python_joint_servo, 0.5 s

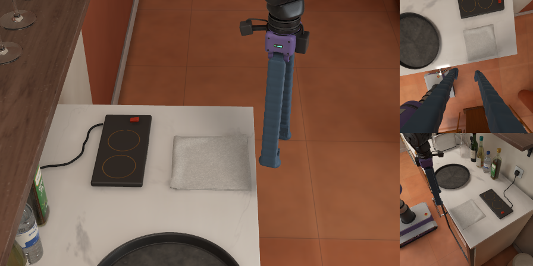R joints 60 34 94 0 53 -42, 383 -620 1090, -1 1 -100, -30 -95 -1, 74. Torso joints 266. Camera 508 482 2085, 3 -75 -66, -100 -3 -1
arm.servo_j([1.052, 0.590, 1.649, -0.005, 0.920, -0.741])
arm.gripper.move(0.074)
torso.move(0.266)

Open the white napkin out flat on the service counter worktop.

arm.servo_j([1.013, 0.727, 1.556, -0.002, 0.866, -0.376])
arm.gripper.move(0.057)
